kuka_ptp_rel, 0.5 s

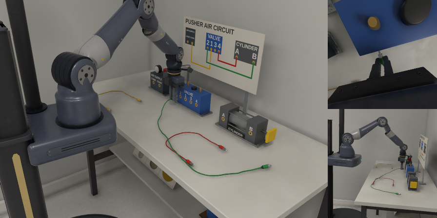R joints -20 66 64 1 50 15, 585 197 834, 0 1 -100, 8 -100 -1, 11. Torso joints 565. Base. Camera -207 -975 1460, 48 76 -44, 85 -53 1

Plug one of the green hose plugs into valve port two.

PTP_REL {A1 0.45, A2 1.84, A3 -4.08, A4 -0.02, A5 2.24, A6 -0.42}
GRIP(0.0)
